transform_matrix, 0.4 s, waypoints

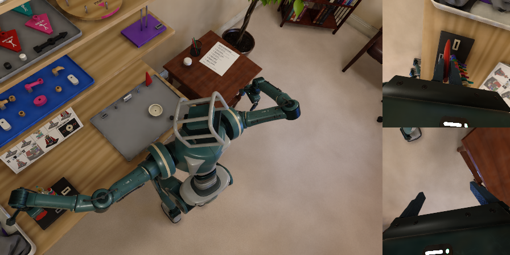R 169 -518 74, 0 0 -100, 98 -17 0, 110. L 145 781 186, -1 0 -100, 96 27 -1, 13. Base. Camera -331 508 1553, 31 -36 -88, -54 -83 15
right matrix: 0.173 0.985 0.003 0.169 0.985 -0.173 0.000 -0.518 0.001 0.002 -1.000 0.074; gripper: 0.110
left matrix: -0.269 0.963 -0.005 0.145 0.963 0.269 -0.001 0.781 0.000 -0.005 -1.000 0.186; gripper: 0.013
base: 0.000 0.000 0.000

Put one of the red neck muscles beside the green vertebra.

right matrix: 0.172 0.985 0.003 0.169 0.985 -0.172 0.000 -0.518 0.001 0.002 -1.000 0.074
left matrix: -0.261 0.965 -0.005 0.181 0.965 0.261 0.001 0.793 0.002 -0.005 -1.000 0.153; gripper: 0.000
